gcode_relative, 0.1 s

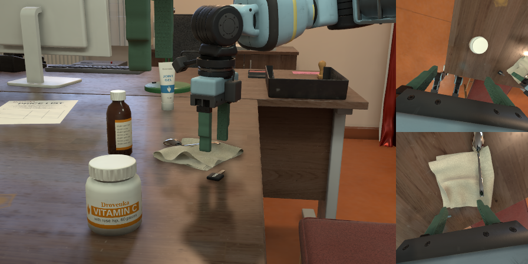R 439 -404 46, 0 -1 -100, -33 -94 1, 68. L 482 -73 236, 0 0 -100, 0 -100 0, 110. Camera 378 409 283, 11 -96 -26, -99 -11 1

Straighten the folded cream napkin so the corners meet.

T1 G91 G1 X0.1 Y-2.4 Z11.4 A-0.2 B-0.2 C0.9 S70.3
